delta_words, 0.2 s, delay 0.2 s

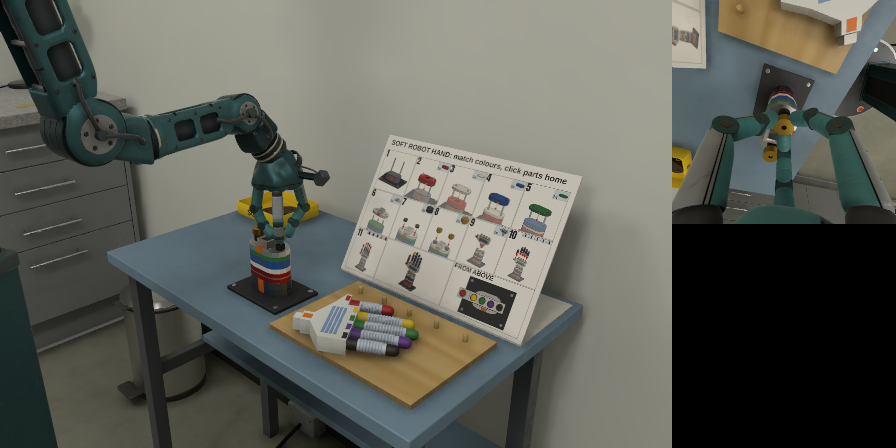R -107 453 1070, 0 100 0, -84 0 -54, 17, tips 0 -17 151, 14 8 151, -16 9 151. Base. Camera 590, 0 38 93, 100 1 0

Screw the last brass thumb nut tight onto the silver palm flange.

R down 7 tipaway 0 close 15t500516491i478490487m524486483
